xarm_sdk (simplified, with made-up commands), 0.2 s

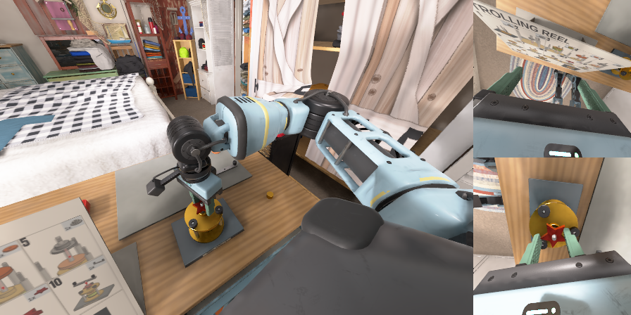R 436 -136 130, 1 0 -100, 97 22 1, 44. L 436 283 338, 0 0 -100, 0 -100 0, 110. Base. Head -38 39. Camera 184 -53 496, 61 -48 -63, -62 -79 0
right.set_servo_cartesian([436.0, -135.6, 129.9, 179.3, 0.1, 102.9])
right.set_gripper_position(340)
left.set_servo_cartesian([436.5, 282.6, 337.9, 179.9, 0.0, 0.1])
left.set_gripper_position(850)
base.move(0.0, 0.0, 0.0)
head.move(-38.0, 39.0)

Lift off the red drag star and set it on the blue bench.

right.set_servo_cartesian([434.0, -138.0, 151.4, 179.4, 0.1, 102.9])
right.set_gripper_position(265)
left.set_servo_cartesian([436.3, 282.6, 337.9, 179.9, 0.0, 0.1])
base.move(-0.2, -0.1, 0.0)
